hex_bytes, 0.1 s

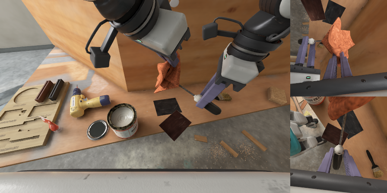R 196 270 198, -6 100 0, 50 3 86, 32. L 81 161 266, 53 71 47, -67 0 74, 10. Base. Head 0 51. Camera 1365, 0 78 62, 100 0 0

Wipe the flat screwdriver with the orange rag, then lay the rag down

800800800800800800FF186782184E800800800F4E800800800800800
